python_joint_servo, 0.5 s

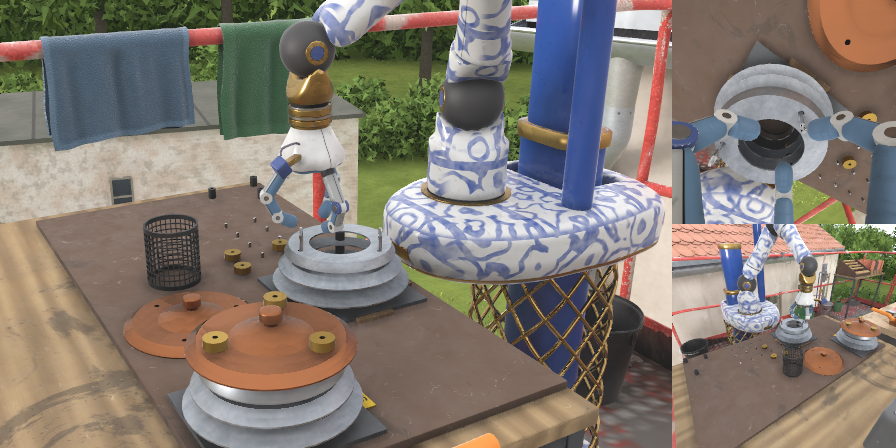R joints -65 28 -58 113 28 57 78, 435 125 934, -4 0 -100, 10 -100 0, 48, tips 0 -32 132, 27 16 132, -28 16 133. Torso joints 494. Base. Camera 955 1092 1361, -46 -81 -36, -87 50 0
arm.servo_j([-1.137, 0.482, -1.015, 1.972, 0.491, 1.000, 1.353])
arm.gripper.move(0.048)
arm.move_thumb(0.000, -0.032, 0.132)
arm.move_index(0.027, 0.016, 0.132)
arm.move_middle(-0.028, 0.016, 0.133)
torso.move(0.494)
base.move(0.000, 0.000, 0.000)

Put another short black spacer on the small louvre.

arm.servo_j([-1.170, 0.393, -1.077, 2.027, 0.441, 0.974, 1.336])
arm.move_thumb(0.000, -0.031, 0.133)
arm.move_index(0.028, 0.016, 0.132)
